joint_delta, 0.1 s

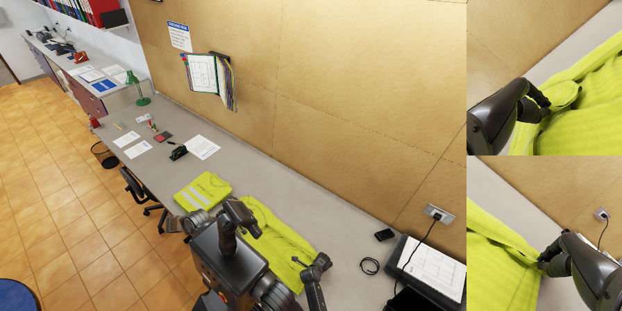R joints 7 47 -36 122 -8 -57 61, 437 -225 31, 35 0 -94, 94 0 35, 0, tips 16 40 125, 22 51 126, 5 48 125, -13 47 121, -28 49 109. L joints -10 46 -28 134 -15 -59 58, 367 221 44, 35 0 -94, -94 0 -35, 0, tips 13 -39 124, 22 -50 126, 7 -51 126, -13 -47 121, -28 -49 109. Torso joints 282. Base. Camera -244 -351 1359, 49 55 -68, 71 -70 -6

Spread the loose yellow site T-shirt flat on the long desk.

R502498499498503498498501t505541477i495474487m500488493r500500500l500500500 L501500499498503499499500t507460477i496525487m498513493r500499500l500500500 B500500500
